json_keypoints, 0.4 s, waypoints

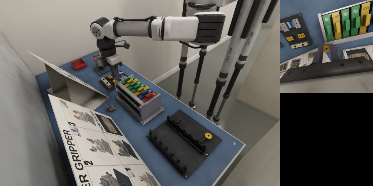R 725 -104 149, 0 0 -100, 3 100 0, 23. Base. Camera 940 423 535, -39 -62 -68, -77 62 -12
{"arm": {"points": [725.2, -103.8, 269.1, 724.5, -125.5, 149.1, 725.7, -82.2, 149.1]}, "base": [0.0, 0.0, 0.000]}

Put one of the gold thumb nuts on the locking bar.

{"arm": {"points": [725.1, -102.5, 264.8, 724.8, -112.6, 144.8, 725.4, -92.4, 144.8]}, "base": [-0.2, -0.1, 0.000]}
